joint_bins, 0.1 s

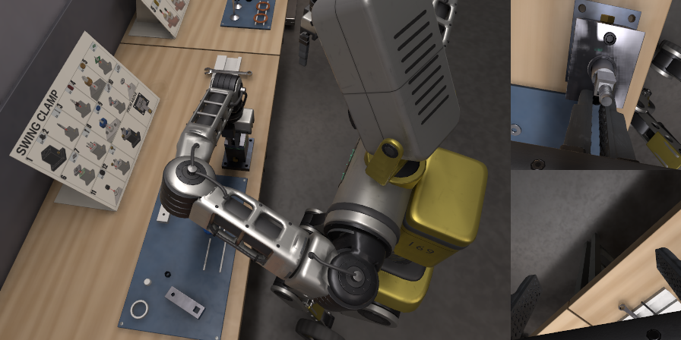R joints 0 103 20 122 -68 100 -130, 309 -361 234, 0 0 -100, 25 97 0, 110. L joints 103 1 -105 82 -74 77 4, 419 -66 109, 0 0 -100, -96 -28 0, 9. Torso joints 347. Base. Camera 108 393 898, 24 -44 -87, -90 -44 -2

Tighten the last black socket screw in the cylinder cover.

128 128 128 128 128 128 128 255 125 128 131 127 125 131 82 0 128 128 128 128
